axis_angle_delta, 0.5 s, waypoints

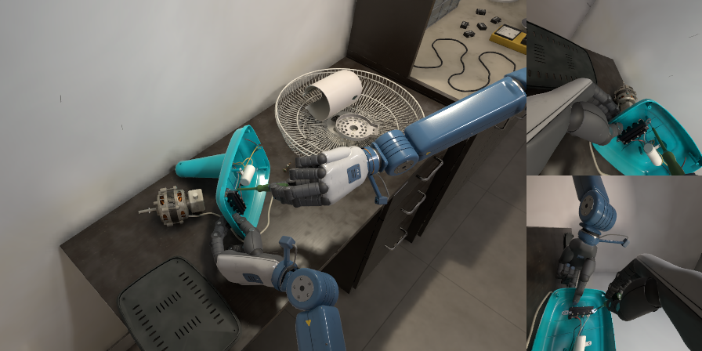R 695 -55 921, 79 51 -34, -35 83 44, 2, tips 19 54 176, 32 71 176, 9 83 177, -14 61 79, -31 60 72. L 764 33 815, 81 -55 -18, -48 -82 32, 2, tips 23 -56 175, 33 -80 178, 9 -79 177, -14 -61 79, -31 -59 73. Camera 324 402 1636, 45 -48 -75, -72 -69 2

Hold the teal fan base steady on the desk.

right position: 0.0 0.7 0.5; rotation: 0.79 0.50 -0.34 43.8; gripper: 0.0; thumb: 0.0 1.2 -0.4; index: 0.0 -0.1 0.0; middle: 0.0 -1.2 -0.5; ring: 0.0 0.0 0.0; little: 0.1 0.0 0.0
left position: -0.1 -0.1 0.0; rotation: -0.62 0.18 -0.76 0.2; gripper: 0.0; thumb: 0.1 -0.9 -0.3; index: -0.1 0.5 -0.2; middle: -0.1 1.0 -0.5; ring: 0.0 0.0 0.0; little: 0.0 0.0 0.0
